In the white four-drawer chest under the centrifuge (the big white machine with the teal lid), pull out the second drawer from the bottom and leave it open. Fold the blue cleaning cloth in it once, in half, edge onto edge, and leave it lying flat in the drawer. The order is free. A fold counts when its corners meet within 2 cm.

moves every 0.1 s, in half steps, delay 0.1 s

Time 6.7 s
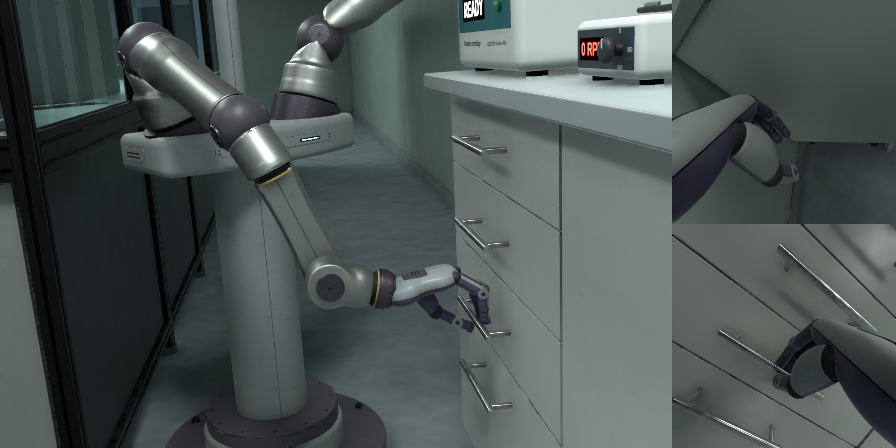C513 R550610536565576503576435507011t517541637i524568638m505569638r487569634 L618569667496600500438497578044t517479637i525419638m505418638r485418634

Rt500502500
Rt501510496i499493498m500496498r500499500
R504500500t502521491i499486496m500492497r500497499
Rt503529486i499482493m500490496r500496499
R504498500r500496499
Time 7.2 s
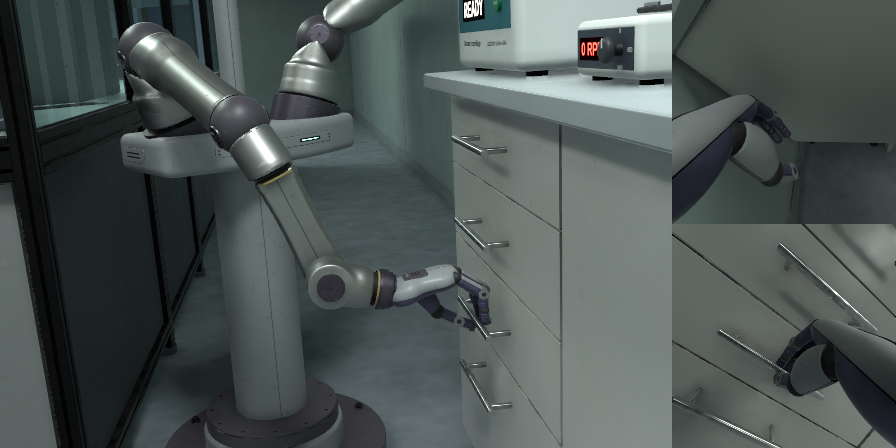C513 R550610536565576503576435507006t517544636i524566638m505567637r487568633 L618569667496600501438497578042t517478637i525419638m505419638r485418634

R504500500 L490500498
Ri499485494 L475500493503498501500
R504500500 L452500483504496505500
L427498474508494508500
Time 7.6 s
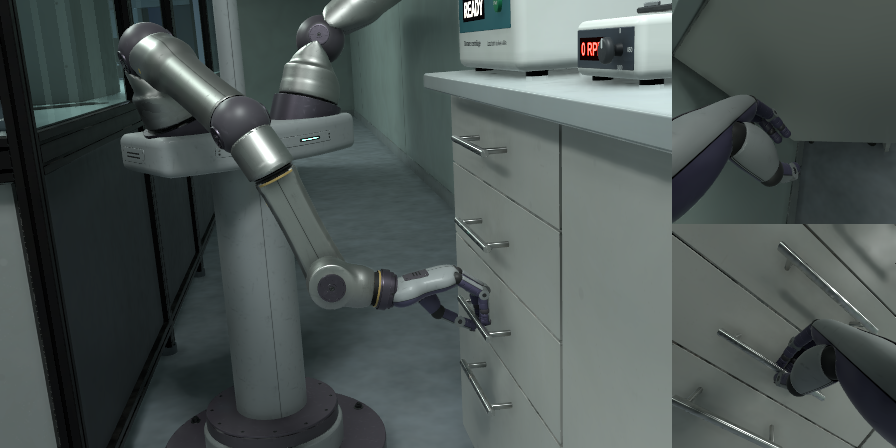C513 R550610536565576503576435507005t517544636i524565637m505566637r487567633 L613569665494600502436495577042t517478637i525419638m505419638r485418634

R505498502 L408496471510494509500
L399492470512494508500
R502498499 L397490471512494508500
R496498500 L396486469513492510500
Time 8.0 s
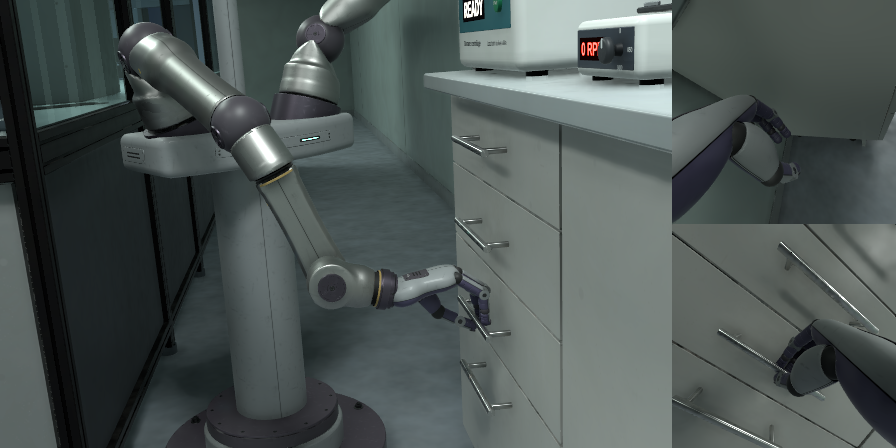C513 R550610536565576503576435507005t517544636i524565637m505566637r487567633 L594568661490599508433487574042t517478637i525419638m506419638r485418634

R478498498 L396486467513492512500
R454498498 L398484467515494511500
R427498496500500500500 L398482467515494511500
R402498493 L396480467517494510500
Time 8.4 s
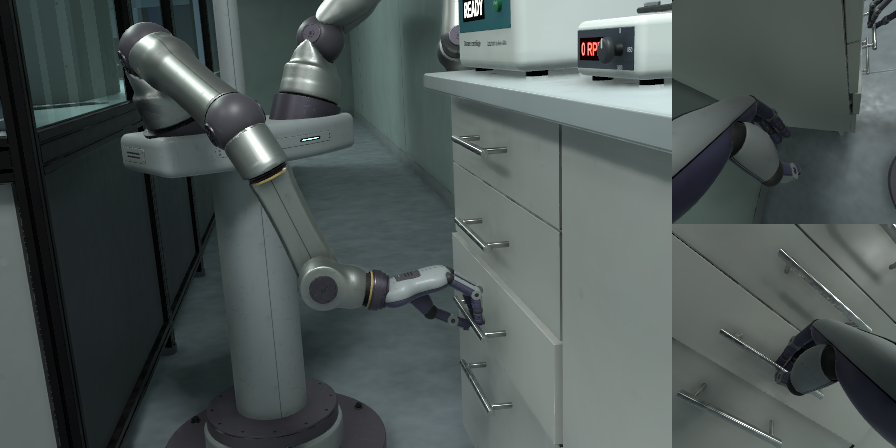C513 R543610536565576503575435508006t517548635i524570638m505570639r487570634 L569564654481597518430474567042t517478637i525419638m506419638r485418634

R388498490 L398482467517492510500
R388498490501500502500 L398482467515492511500
R388498490502500504500 L399484470515494511500
R387496493502500504500 L400484472515494511500
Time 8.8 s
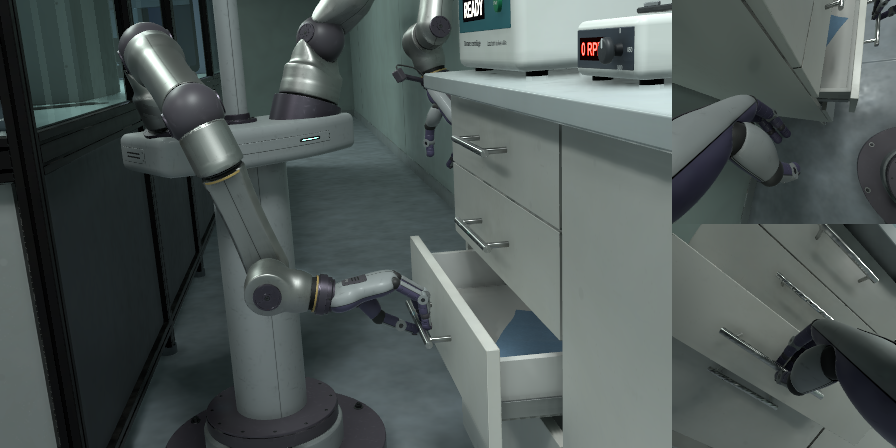C513 R523610534564576503576436508006t517548635i524570638m506570639r487570634 L550560649475593527429463560042t517478637i525419638m505419638r485418634

R384496492500500506500 L399482470515494509500
R388496492500500506500 L402482467511496506500
R390498489502500506500 L410484455506500504500
R389498487502500506500 L421488440500502500500
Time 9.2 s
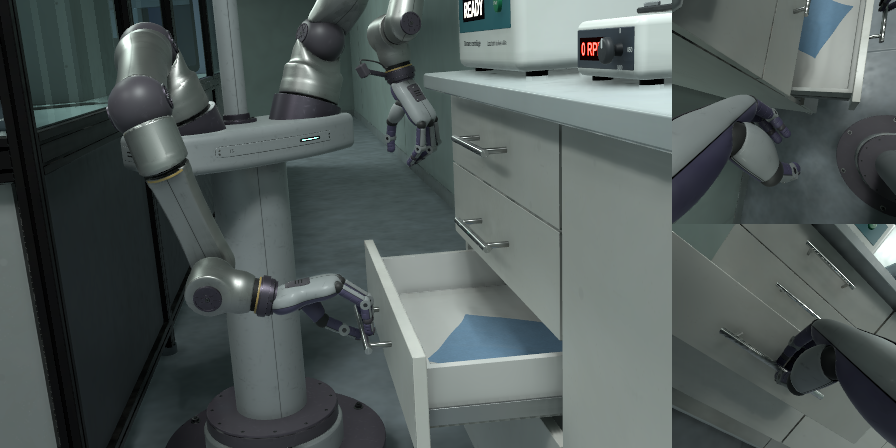C513 R497610533561579503579439508006t517547635i524569638m506570639r487570634 L526556641470588536429454554042t517478637i525419638m506419638r485418634

R389498487500500506500 L438498424494506496500
R391498487 L454510411488508492500
R389496487500502506500 L469520403483508490500
R389496487500502506500 L479528403480508489500
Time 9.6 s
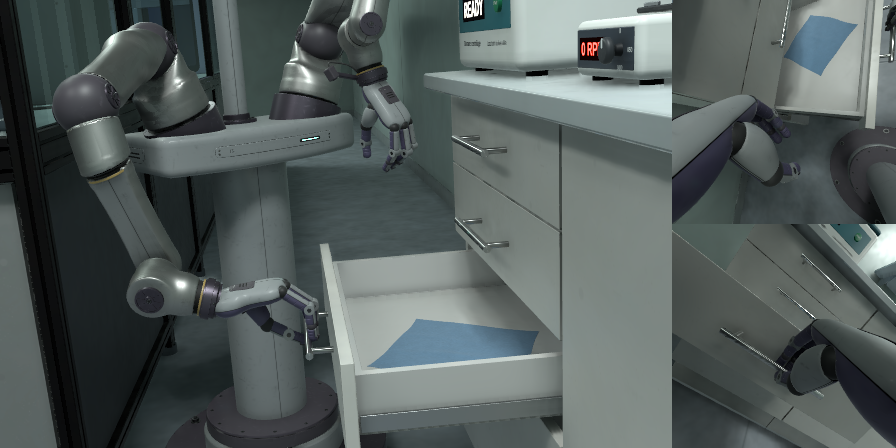C513 R474610531558581503581442508006t517547635i524569638m506570639r487570634 L515557623477592531430463561042t517478637i525419638m506419638r485418634

R387498488500502506500 L485536400478510489500
R387498488500500506500 L489540401476510490500
R393498488500500506500 L492540402476510490500
R409498490 L490536409476508490500
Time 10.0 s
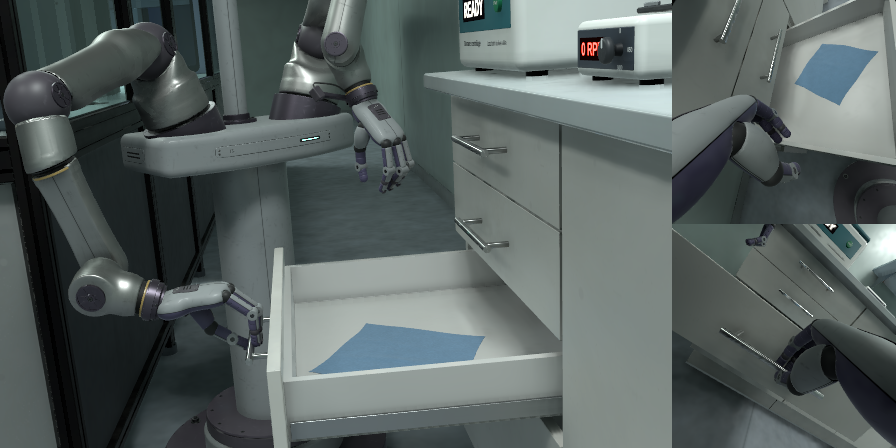C513 R452610530555583502583445509006t517547635i524569638m506569638r487569634 L513566601486597517432478570042t517478637i525419638m506419638r485418634

R433498491502502504500 L490530428480506493500
R456498494 L493522451485506495500
R476498495 L498512475490504498500
L500504489
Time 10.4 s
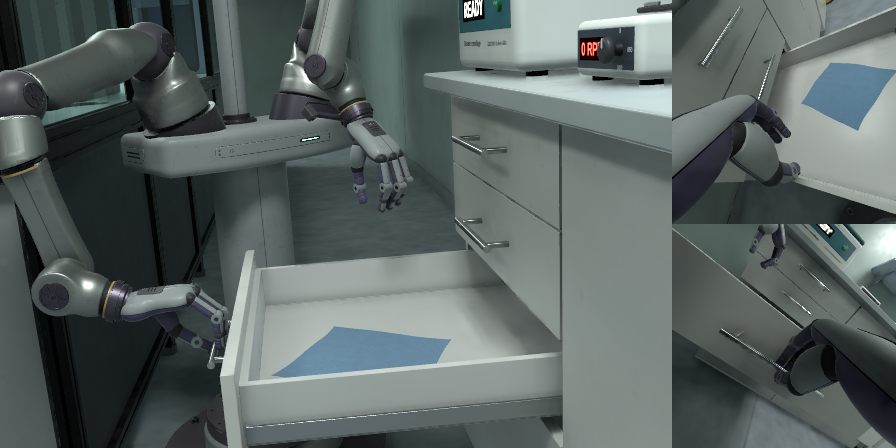C513 R442611529554584503584446508006t517547635i524569638m506569638r487569634 L512570589490599508435488575042t517478637i525419638m505419638r485418634

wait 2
Rt502525488i499482494m500490496r500496499
Rt501512495i499491497m500495498r500498499
Rt500499500i500501500m500501500r500501500
hold
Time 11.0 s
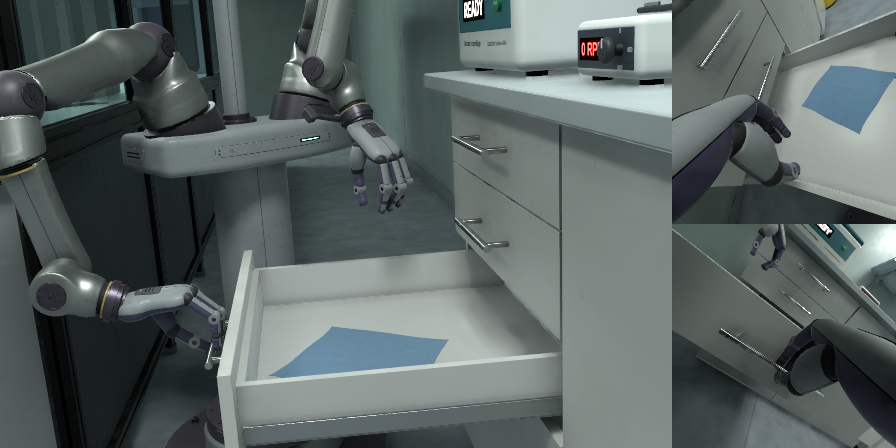C513 R442610529554584503584446508007t517546636i524569638m505569638r487570634 L512570588490599507435488575042t517478637i525419638m505419638r485418634

Rt500499500i500502500m500502500r500502500
Rt500498500i500501500m500502500r500502500
Rt500497500i500502500m500503500r500503500
Rt499486500i501508499m500508499r499508500
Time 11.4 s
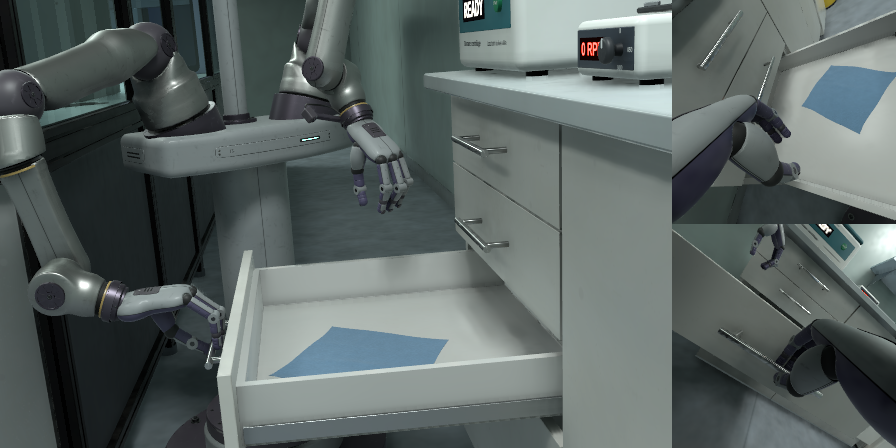C513 R441610529554584502584446508013t517544636i524573639m505573639r486573634 L512570588490599507435488575042t517478637i525419638m505419638r485418634

Rt499480501i501515499m500512499r499511500
Rt499482501i501511499m500509499
Rt500489501i500503500m500503500r500504500
Rt500495500i500497500m500498500r500499500
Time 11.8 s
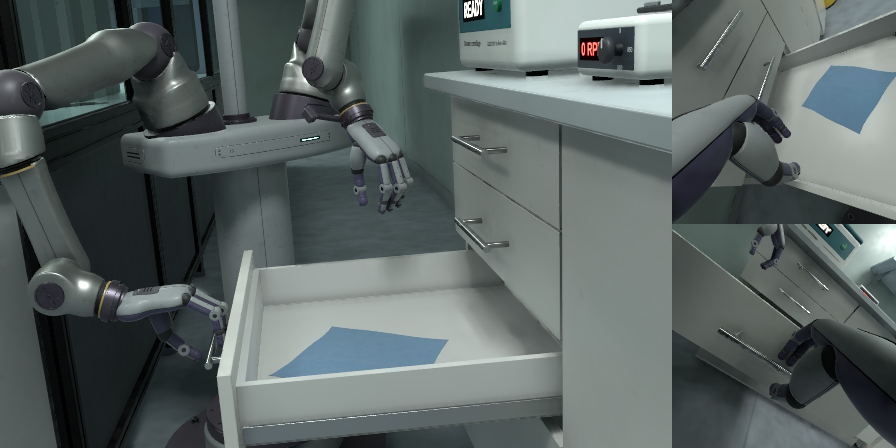C513 R441610529554584502584446508043t516525637i526585638m505584638r485583634 L512570588490599507435488575042t517478637i525419638m506419638r485418634

Ri500496500r500499500
Ri500498500
Rt500499500
R500494500
R500484500
